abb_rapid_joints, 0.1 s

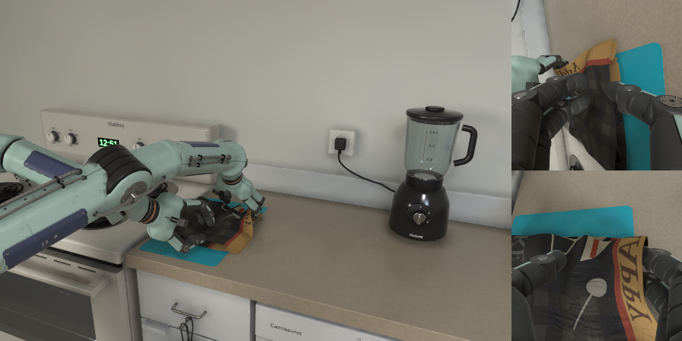R joints 15 64 8 37 -20 46 66, 945 -373 52, 63 15 -76, -1 -98 -20, 75, tips 0 -49 177, 15 48 178, -15 48 178. L joints -30 78 39 68 79 -64 -63, 697 -374 82, 78 -29 -55, -56 5 -83, 22, tips 0 23 177, 15 -22 178, -15 -21 178. Torso joints 486. Camera -138 -862 569, 88 35 -32, 38 -93 1
T_ROB_R: MoveAbsJ [14.9,64.0,7.6,37.2,-19.6,45.5,66.0], vmax, fine, tool0;
T_ROB_R: g_MoveTo 74.7;
T_ROB_R: Set_thumb [0.0,-49.4,176.6];
T_ROB_R: Set_index [15.2,48.1,177.9];
T_ROB_R: Set_middle [-15.2,47.7,178.0];
T_ROB_L: MoveAbsJ [-29.8,78.5,38.6,67.9,78.7,-64.0,-63.0], vmax, fine, tool0;
T_ROB_L: g_MoveTo 22.0;
T_ROB_L: Set_thumb [0.0,23.0,176.6];
T_ROB_L: Set_index [15.2,-21.6,177.8];
T_ROB_L: Set_middle [-15.2,-21.4,177.8];
Set_torso [486.0];

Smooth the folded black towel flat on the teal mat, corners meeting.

T_ROB_R: MoveAbsJ [14.9,64.1,7.5,37.1,-19.7,45.6,66.0], vmax, fine, tool0;
T_ROB_R: g_MoveTo 75.1;
T_ROB_R: Set_thumb [0.0,-49.7,176.6];
T_ROB_R: Set_index [15.2,47.9,178.0];
T_ROB_R: Set_middle [-15.2,48.0,178.0];
T_ROB_L: MoveAbsJ [-28.4,78.4,39.0,67.7,77.8,-62.7,-59.1], vmax, fine, tool0;
T_ROB_L: g_MoveTo 22.2;
T_ROB_L: Set_thumb [0.0,22.8,176.6];
T_ROB_L: Set_index [15.2,-21.5,177.9];
T_ROB_L: Set_middle [-15.2,-21.3,177.7];
